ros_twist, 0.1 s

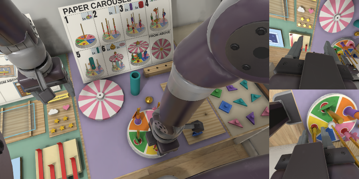R 277 -11 873, 0 1 -100, 100 -1 0, 40. L 464 235 1011, 0 0 -100, 0 -100 0, 66. Base. Camera 149 109 1469, 49 -16 -86, -31 -95 0

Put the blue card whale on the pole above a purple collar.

right_twist: {linear: {x: 0.000, y: -0.001, z: 0.166}, angular: {x: 0.00, y: 0.00, z: 0.00}}
right_gripper: {position: 0.040}
left_twist: {linear: {x: 0.000, y: 0.000, z: 0.000}, angular: {x: 0.00, y: 0.00, z: 0.00}}
left_gripper: {position: 0.066}
cmd_vel: {linear: {x: 0.000, y: 0.000}, angular: {z: 0.00}}
